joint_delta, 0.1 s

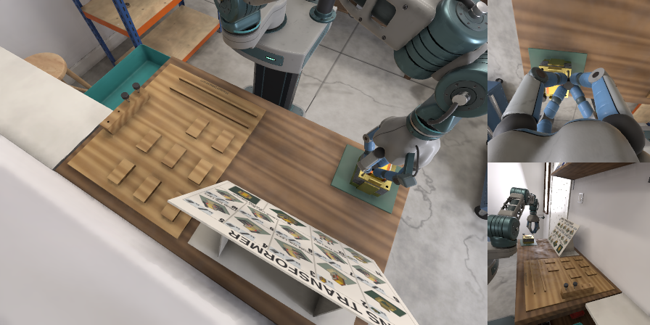R joints -4 -65 49 55 -1 76 -163, 408 486 129, 0 0 -100, -61 -80 0, 15, tips 0 -17 156, 16 0 157, 0 17 156, -18 0 156. Torso joints 591. Base. Camera 758 335 617, -37 -21 -91, -51 86 1

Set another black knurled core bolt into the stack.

R498502504499501497499485t500513493i478498487m499479488r522498487 B500500500
